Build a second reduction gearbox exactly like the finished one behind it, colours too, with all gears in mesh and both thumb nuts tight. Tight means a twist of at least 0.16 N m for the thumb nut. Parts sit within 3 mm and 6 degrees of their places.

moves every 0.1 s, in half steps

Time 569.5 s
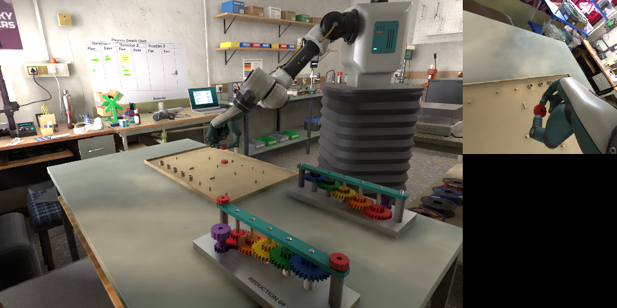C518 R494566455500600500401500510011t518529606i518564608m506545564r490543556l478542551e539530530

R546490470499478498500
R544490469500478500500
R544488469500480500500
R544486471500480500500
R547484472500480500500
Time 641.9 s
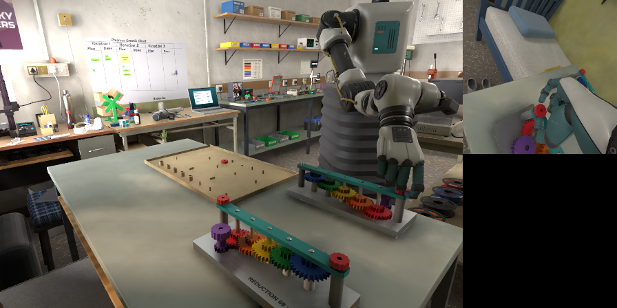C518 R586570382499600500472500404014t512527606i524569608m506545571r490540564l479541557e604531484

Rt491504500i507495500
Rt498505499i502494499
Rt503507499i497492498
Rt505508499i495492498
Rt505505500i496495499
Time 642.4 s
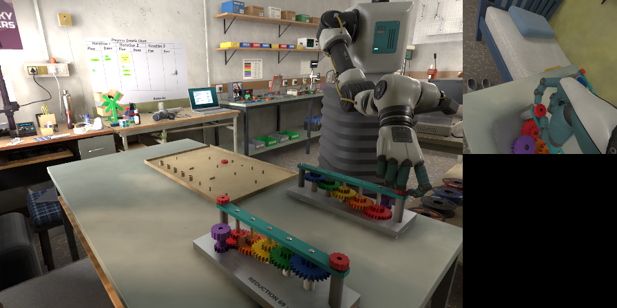C518 R586570382499600500472500404004t505533606i529560608m506545571r490540564l479541557e604531484

Rt505504499
Rt506503498i496496497
Rt507503498i495497497
Rt508502498i494497497
Rt509502498i494496498
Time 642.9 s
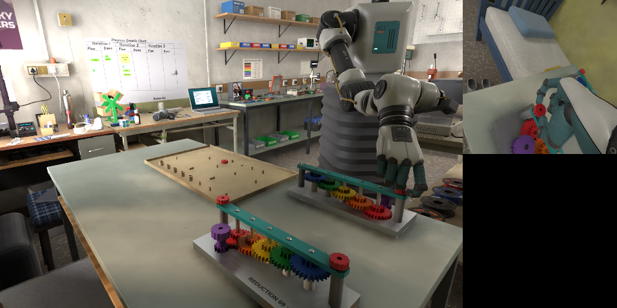C518 R585570383498600500472500404006t508533606i525564609m506545571r490540564l479541557e604531484

Rt509502497i494495497
Rt509503497
Ri497494497
Rt505497499i498500499
R504498500t505496500i499504500
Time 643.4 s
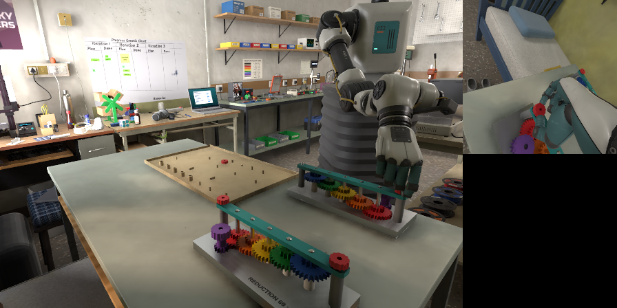C518 R585571383498600500473500404009t514531606i518565608m506545571r490540564l479541557e603531484

Rt503496500i500504500
R503494501t498498500i504503500
Rt491500500i509499500
Rt488502500i512496500
Rt489503500i510495500
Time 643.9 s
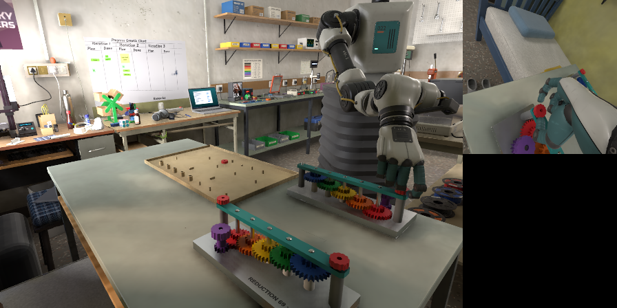C518 R586570382499600500472500404013t509528606i526567608m506545571r490540564l479541557e604531484

Rt495505500i504494499
Rt501507499i498493498
Rt505508499i496492498
Rt506506499i496494499
Rt505504499i496496499
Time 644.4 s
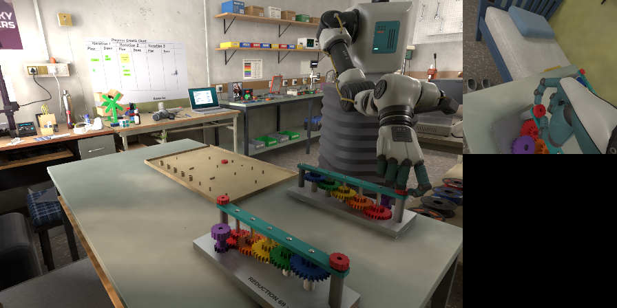C518 R585570382498600500472500404004t505534606i529560608m506545571r490540564l479541557e604531484

Rt506503498i496497498
Rt506503498i495497498
Rt508502498i495497498
Rt509502498i494497497
Rt510502498i494496497
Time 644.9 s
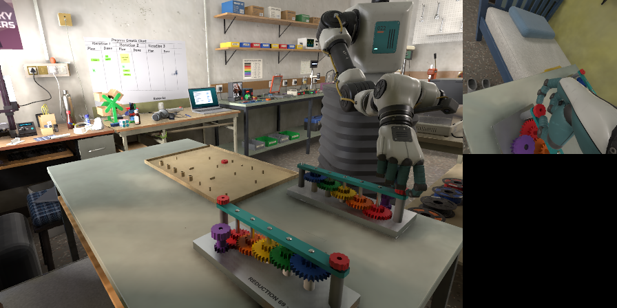C518 R586570383498600500473500404006t508533606i524564609m506545571r490540564l479541557e604531484

Rt511502497i495495497
Ri497494497
Rt507497500i498500500
Rt506496500i499503500
Rt505495500i499505500
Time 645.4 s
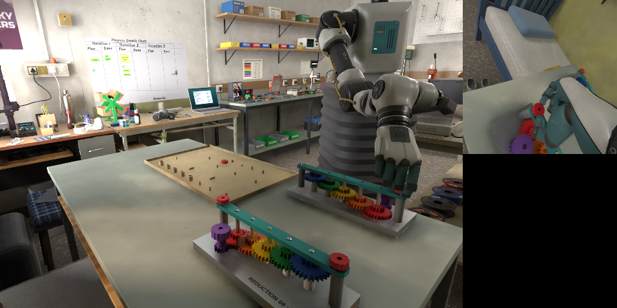C518 R585570383498600501472500404011t515530606i518566608m506545571r490540564l479541557e603531484

Rt501497499i502504500
Rt494499500i507501500
Rt489502500i511497500
Rt487503500i511495500
Rt492504500i506495500
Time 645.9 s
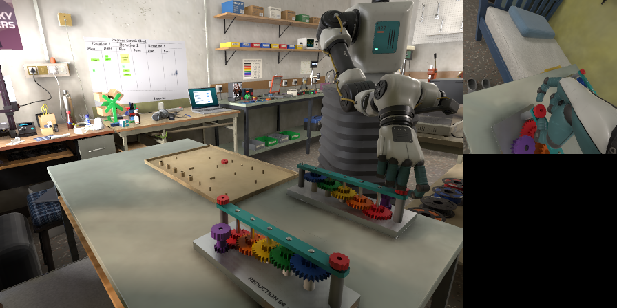C518 R586570382499600500472500404012t507528606i529566608m506545571r490540564l479541557e604531484

Rt499506499i501494499
Rt504508499i496493498
Rt505508499i495492498
Rt505504499i496495498
Ri497496498
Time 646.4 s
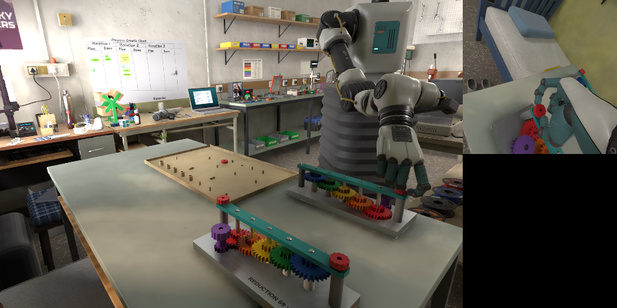C518 R586570382498600500472500404004t505534606i528561608m506545571r490540564l479541557e604531484

Rt507503498i496497498
Rt507503498i495497498
Rt509502498i494497498
Rt510502498i494496497
Rt510502498i494495497
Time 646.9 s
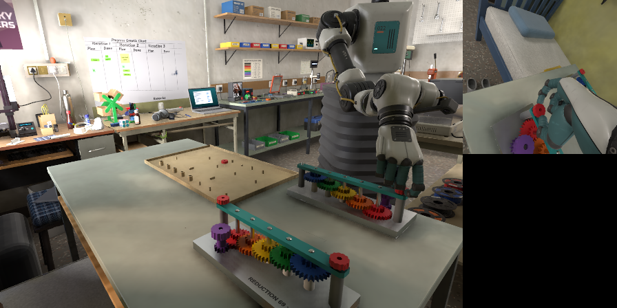C518 R585570383498600500472500404007t509533606i523564609m506545571r490540564l479541557e603531484

Rt510502497
hold
Rt507496500i499502500
Rt506495500i499505500
R509494501t504496500i500505500
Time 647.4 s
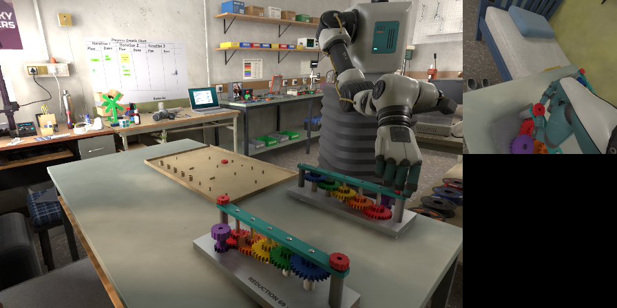C518 R585570383498600501472500404012t516529606i518566608m506545571r490540564l479541557e603531484

Rt497498500i505503500
Rt491501500i510499500
Rt487502500i512496500
Rt490504500i508494500
Rt496505499i503494499
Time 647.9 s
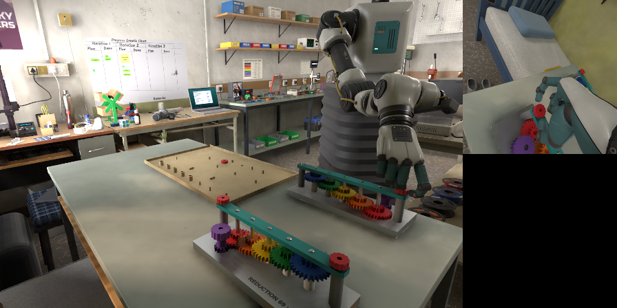C518 R586570382499600500472500404011t505529606i530565608m506545571r490540564l479541557e604531484

Rt502507499i497493499
Rt505508498i495492498
Rt505505499
Rt505504499i497496498
Rt506503499i496496498
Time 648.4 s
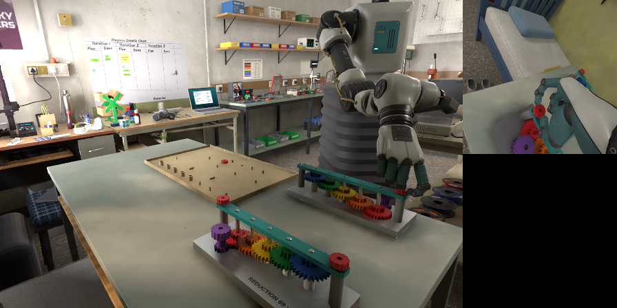C518 R585570382498600500472500404004t506534606i528561608m506545571r490540564l479541557e604531484

Rt507503498i495497497
Rt508502498i494497497
Rt509502498i494496497
Rt510502498i495495497
Rt510502498i496494498
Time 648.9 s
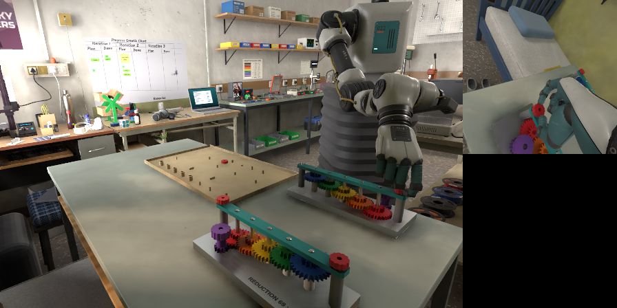C518 R585570383498600501472500404007t509533606i521565609m506545571r490540564l479541557e603531484

Rt509502498
Rt507497500i498501500
Rt506496499i499504499
R509496501t505496499i499505499
Rt499497500i503503500
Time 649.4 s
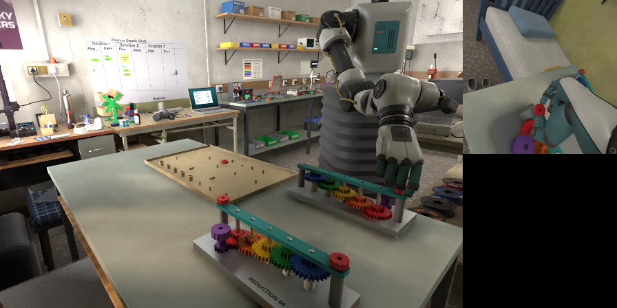C518 R586570383499600500472500404013t517528606i518568608m506545571r490540564l479541557e604531484

Rt492499500i507500500
Rt488502500i512497500
Rt488503500i510495500
Rt494505500i506495500
Rt500506499i499494499
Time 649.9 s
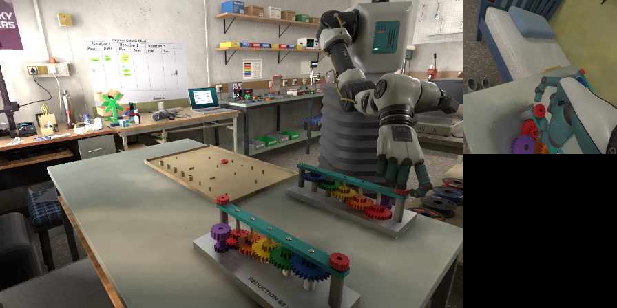C518 R586570382499600500472500404010t503530606i531564608m506545571r490540564l479541557e604531484

Rt505508499i496492498
Rt506506499i496493498
Ri497496499
Rt505503499i496496498
Rt506503498i495497498
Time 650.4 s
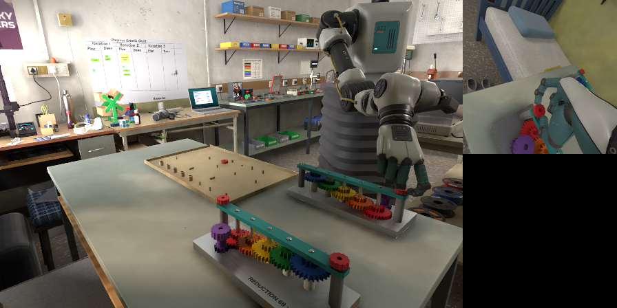C518 R586570383498600500472500404004t506534606i528561608m506545571r490540564l479541557e604531484

Rt508503498i495497498
Rt509502498i494497498
Rt510502498i494496498
Rt510502497i494495497
Rt510502497
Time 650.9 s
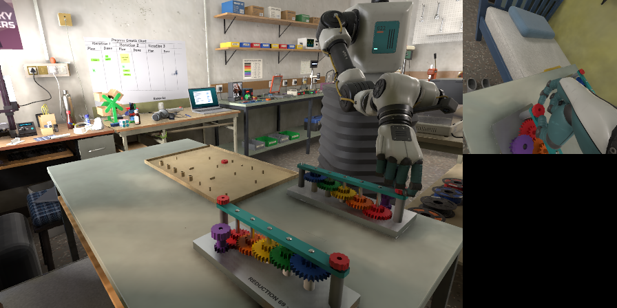C518 R585570383498600500472500404007t510533606i520565609m506545571r490540564l479541557e603531484

Rt507497499i497500499
Rt506496500i499502500
Rt505495500i500505500
Rt501497500i502504500
Rt495499500i506502500
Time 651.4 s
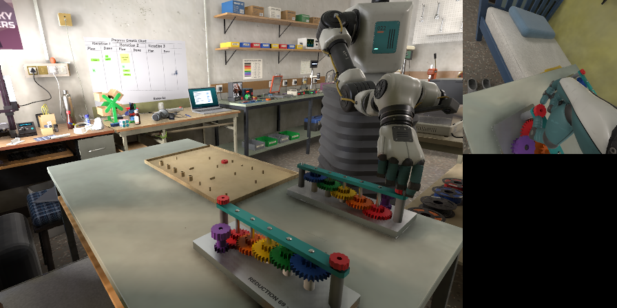C518 R586570382499600501472500404015t517527606i518569608m506545571r490540564l479541557e604531484

Rt489501500i510498500
Rt487503500i511495500
Rt491504500i507494500
Rt498506499i502494499
Rt503507499i497493498
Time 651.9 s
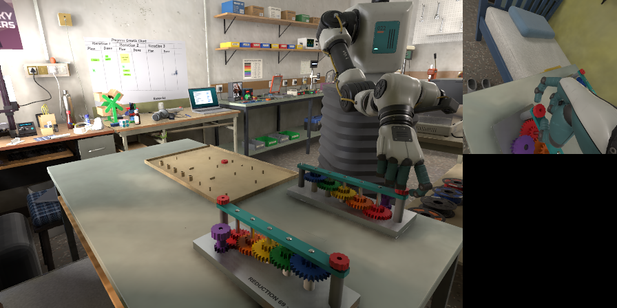C518 R586570383499600500472500404008t503531606i530563608m506545571r490540564l479541557e604531484

Rt506508499i496493498
Rt505504500
Rt505504499i496496498
Rt506503498
Rt507503498i495497498
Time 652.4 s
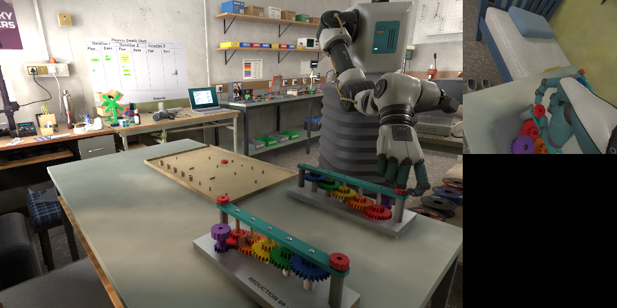C518 R586570382498600500472500404005t506534606i527561608m506545571r490540564l479541557e604531484

Rt509502498i495497498
Rt510502498i494496498
Rt510502497i494495497
Rt510502497i495495497
hold
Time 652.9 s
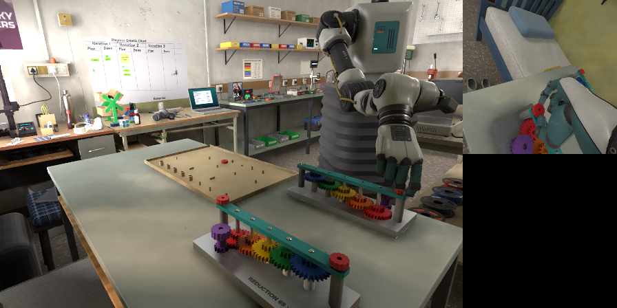C518 R585570383498600500473500404008t511532606i520565609m506545571r490540564l479541557e603531484

Rt507502498i499495498
Rt505499499i499500499
Rt505496499i499504499
hold
Rt502497500i500503500
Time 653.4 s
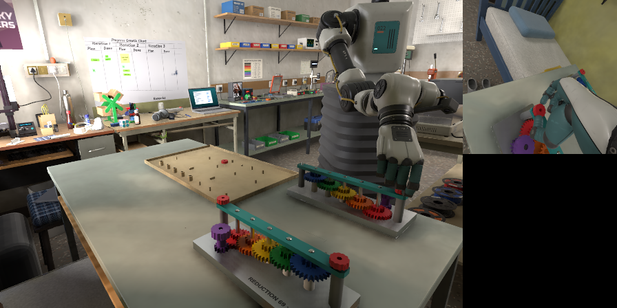C518 R586570382499600500472500404013t517528605i518568608m506545571r490540564l479541557e604531484

hold
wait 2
Rt500499500m500499501
Rt499498501i499500500m500499504r500500502l500499502
Rl500498503
Rt500505501i500495500r500500502
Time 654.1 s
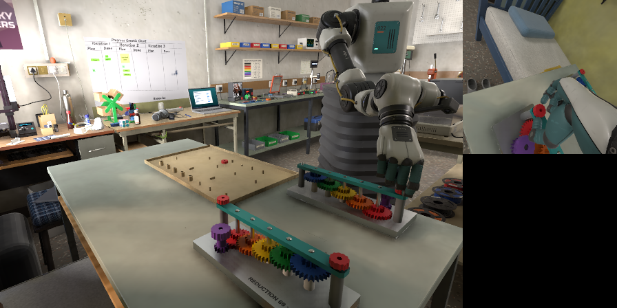C518 R586570382499600500472500404016t517525607i517569608m506544574r490540565l478539559e604531484

Rt501505500
Ri501495500
Rt500499499i500498499
Rt501508496i502490495m500500498r500500498l501501498
Rt501516492i503483490m500500497r500500497
Rt502521490i504480488m500500497l501500497
Rm500500497r500500497l500500497
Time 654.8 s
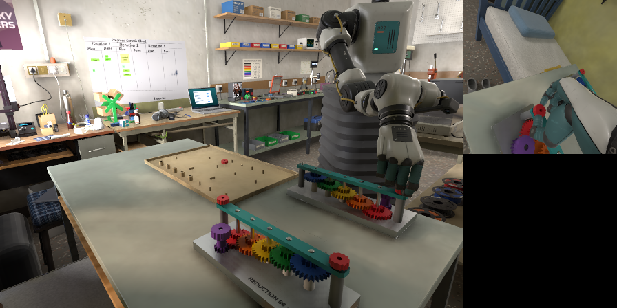C518 R586570382499600501472500404010t518530606i517565608m507544572r490540563l479540558e604531484

Rt502519491i504480489m500500497r500500497
Rt501517492i503482490m500500497r500500497l500500498
Rt501519490i503480488m500500497r500500497l501501498
Rt501517492i503482490m500500497l501501498
Rt501515493i502484492m500500497r500501497l500501498
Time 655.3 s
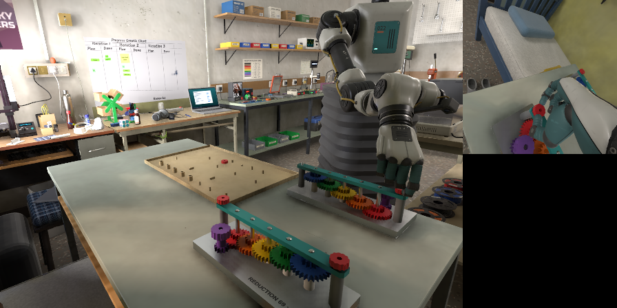C518 R585570383499600501472500404009t518530607i519565608m507544567r490540559l479540554e604531484

Rt501516492i502483490m500500497l500500498
Rt501511494i502487493m500500497r499501497l500500498
Rt501509495i502489494l500501498
Rm500501498r499501499
Rr500502499
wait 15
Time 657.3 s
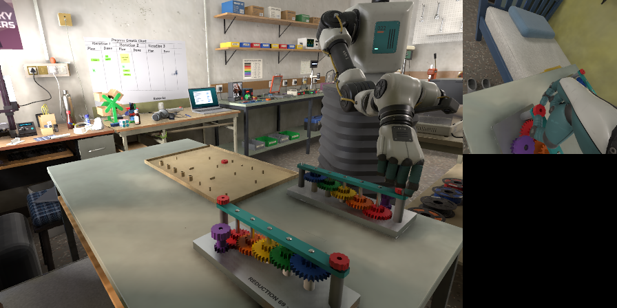C518 R586570382498600500472500404010t517529606i517565608m507545562r490543555l478542551e604531484

R502496504500504500500
R502496504500508500500
R502496504500508500500t501511495i502487494
R502496504500508500500t502514494i503485493
R502496504500508500500t502516492i503483491
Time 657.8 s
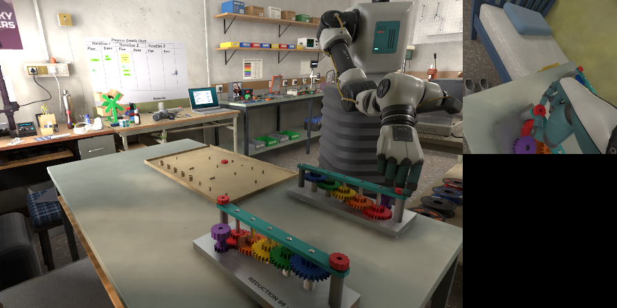C518 R586570382499600501467500406010t517530606i518565608m507545562r490543555l478542551e604531484

R502496504498510501500t503518491i504481489
R502496504498510501500t503520489i504479487
R502496504500508500500t504522488i505478486
R501496502500508500500
R503496503500508500500
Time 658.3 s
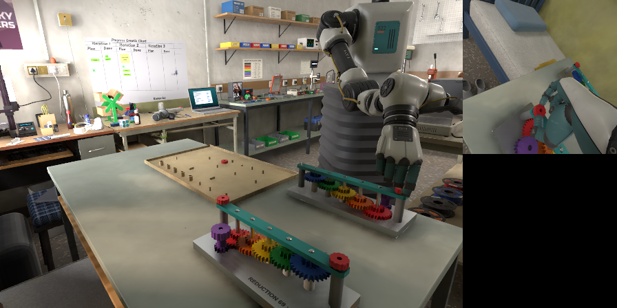C518 R586570382499600501460500408010t516530606i518564608m507545562r490543555l478542551e605531484

R502496504500508500500
R502496504500508500500
R502496504498510501500
R502496504498510501500
R502496504500510500500
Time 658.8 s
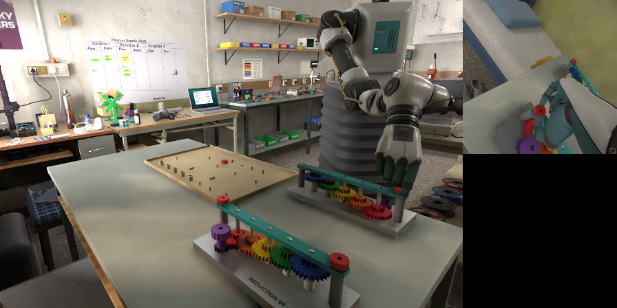C518 R586570382499600500453500412010t515530606i518564608m507545562r490543555l478542551e606530484

R502496504500508500500
R502496504500508500500
R502496504498508501500
R502496504498508501500
hold
